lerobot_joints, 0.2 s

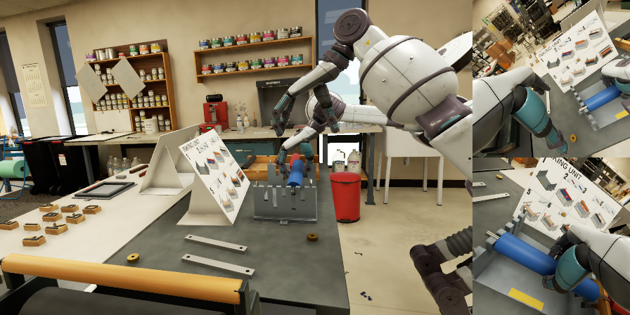R joints 134 6 -84 99 62 -97 90, 689 241 110, -1 0 -100, 100 0 -1, 41, tips 21 28 153, 30 89 155, 6 90 154. L joints 111 70 -29 111 79 -105 30, 642 449 298, 0 0 -100, -100 0 0, 119, tips 21 14 152, 30 -130 154, 6 -130 154. Torso joints 279. Base. Camera 615 1222 401, 28 -93 -22, -96 -27 -8
{"right_j1.pos": 133.9, "right_j2.pos": 5.5, "right_j3.pos": -84.0, "right_j4.pos": 99.3, "right_j5.pos": 61.8, "right_j6.pos": -96.7, "right_j7.pos": 90.3, "right_grip.pos": 34, "right_thumb_x.pos": 21.4, "right_thumb_y.pos": 28.0, "right_thumb_z.pos": 153.2, "right_index_x.pos": 30.0, "right_index_y.pos": 89.1, "right_index_z.pos": 154.8, "right_middle_x.pos": 5.5, "right_middle_y.pos": 89.7, "right_middle_z.pos": 154.4, "left_j1.pos": 111.2, "left_j2.pos": 70.2, "left_j3.pos": -29.4, "left_j4.pos": 110.7, "left_j5.pos": 78.8, "left_j6.pos": -104.8, "left_j7.pos": 30.3, "left_grip.pos": 100, "left_thumb_x.pos": 21.4, "left_thumb_y.pos": 13.5, "left_thumb_z.pos": 151.9, "left_index_x.pos": 29.9, "left_index_y.pos": -129.6, "left_index_z.pos": 153.6, "left_middle_x.pos": 5.8, "left_middle_y.pos": -130.1, "left_middle_z.pos": 154.5, "t1.pos": 279.2, "forward.pos": 0.0, "left.pos": 0.0, "turn_left.pos": 0.0}

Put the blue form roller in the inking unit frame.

{"right_j1.pos": 132.3, "right_j2.pos": 5.8, "right_j3.pos": -85.9, "right_j4.pos": 100.1, "right_j5.pos": 60.1, "right_j6.pos": -95.4, "right_j7.pos": 91.6, "right_grip.pos": 22, "right_thumb_x.pos": 24.3, "right_thumb_y.pos": 57.4, "right_thumb_z.pos": 145.1, "right_index_x.pos": 29.6, "right_index_y.pos": 69.7, "right_index_z.pos": 150.0, "right_middle_x.pos": 5.8, "right_middle_y.pos": 79.8, "right_middle_z.pos": 151.5, "left_j1.pos": 111.0, "left_j2.pos": 70.3, "left_j3.pos": -29.4, "left_j4.pos": 110.8, "left_j5.pos": 78.7, "left_j6.pos": -104.7, "left_j7.pos": 30.4, "left_grip.pos": 100, "left_thumb_x.pos": 21.4, "left_thumb_y.pos": 13.5, "left_thumb_z.pos": 151.9, "left_index_x.pos": 29.9, "left_index_y.pos": -129.6, "left_index_z.pos": 153.6, "left_middle_x.pos": 5.8, "left_middle_y.pos": -130.1, "left_middle_z.pos": 154.5, "t1.pos": 281.0, "forward.pos": 0.0, "left.pos": 0.0, "turn_left.pos": 0.0}
